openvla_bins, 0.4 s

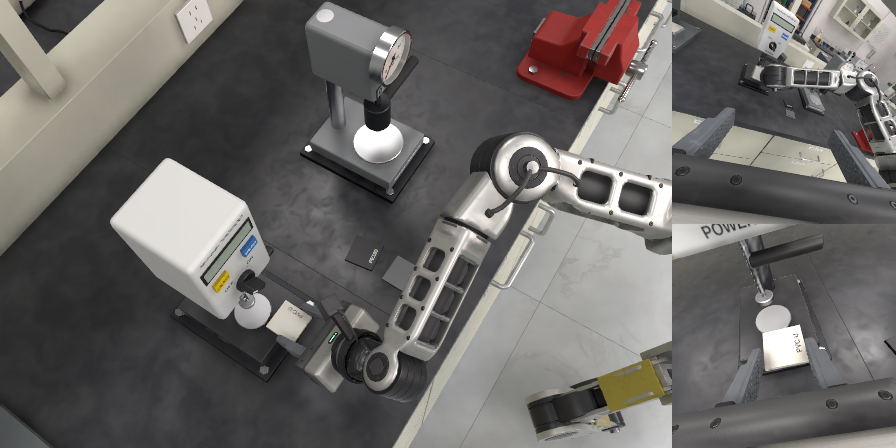R -56 151 912, -62 -14 78, 58 -75 32, 49. L 264 305 587, -60 -50 62, 65 -76 1, 110. Camera 953, -8 -45 -89

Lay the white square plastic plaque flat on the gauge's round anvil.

123 131 127 127 127 125 89 128 128 128 128 128 128 255
